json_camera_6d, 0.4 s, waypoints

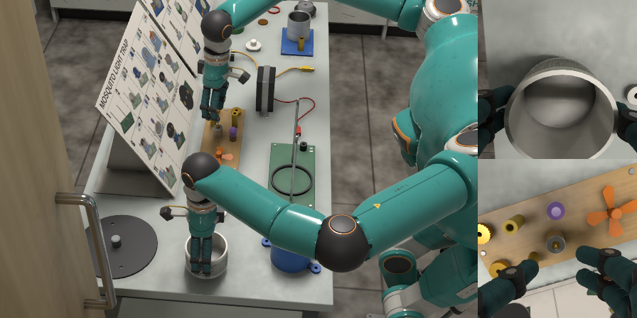R -56 -120 1638, -3 75 66, -33 62 -71, 33, tips 0 -26 146, 12 24 146, -12 24 146. L -71 191 1382, -1 72 69, 7 -69 72, 83, tips 0 54 146, 12 -44 147, -12 -48 147. Base. Camera 1140, 1 -72 -69
{"right": {"position": [-0.056, -0.120, 1.638], "rotation": [0.942, 0.241, -0.234, -0.335, 0.615, -0.714], "gripper": 0.033, "thumb": [0.000, -0.026, 0.146], "index": [0.012, 0.024, 0.146], "middle": [-0.012, 0.024, 0.146]}, "left": {"position": [-0.071, 0.191, 1.382], "rotation": [-0.997, -0.056, 0.047, 0.072, -0.693, 0.718], "gripper": 0.083, "thumb": [0.000, 0.054, 0.146], "index": [0.012, -0.044, 0.147], "middle": [-0.012, -0.048, 0.147]}, "base": [0.000, 0.000, 0.000]}

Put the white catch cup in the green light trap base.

{"right": {"position": [-0.056, -0.120, 1.638], "rotation": [0.942, 0.241, -0.234, -0.335, 0.615, -0.714], "gripper": 0.033, "thumb": [0.000, -0.026, 0.145], "index": [0.012, 0.025, 0.146], "middle": [-0.012, 0.025, 0.146]}, "left": {"position": [-0.072, 0.187, 1.377], "rotation": [-0.996, -0.065, 0.056, 0.086, -0.692, 0.717], "gripper": 0.065, "thumb": [0.000, 0.040, 0.146], "index": [0.012, -0.034, 0.146], "middle": [-0.012, -0.035, 0.146]}, "base": [0.000, 0.000, 0.000]}
